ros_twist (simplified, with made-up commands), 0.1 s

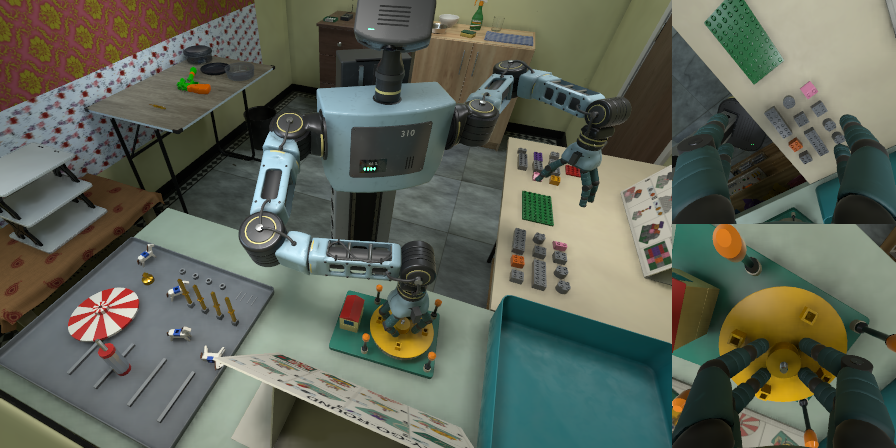R 431 -24 838, -1 1 -100, -2 100 1, 30, tips 18 -23 131, 19 23 131, -19 24 131, -19 -23 131. L 169 506 977, 0 -1 -100, 92 39 0, 112, tips 19 66 131, 19 -66 131, -19 -66 131, -19 66 131. Base. Camera 838 -254 1575, -72 12 -69, 16 99 1

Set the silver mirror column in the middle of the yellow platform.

right_twist: {linear: {x: 0.005, y: -0.016, z: 0.132}, angular: {x: 0.00, y: 0.00, z: 0.00}}
right_gripper: {position: 0.031}
right_thumb: {thumb_x: 0.000, thumb_y: 0.000, thumb_z: 0.000}
right_index: {index_x: 0.000, index_y: 0.000, index_z: 0.000}
right_middle: {middle_x: 0.000, middle_y: 0.000, middle_z: 0.000}
right_ring: {ring_x: 0.000, ring_y: 0.000, ring_z: 0.000}
left_twist: {linear: {x: 0.000, y: 0.000, z: 0.000}, angular: {x: 0.00, y: 0.00, z: 0.00}}
left_gripper: {position: 0.112}
left_thumb: {thumb_x: 0.000, thumb_y: 0.000, thumb_z: 0.000}
left_index: {index_x: 0.000, index_y: 0.000, index_z: 0.000}
left_middle: {middle_x: 0.000, middle_y: 0.000, middle_z: 0.000}
left_ring: {ring_x: 0.000, ring_y: 0.000, ring_z: 0.000}
cmd_vel: {linear: {x: 0.000, y: 0.000}, angular: {z: 0.00}}
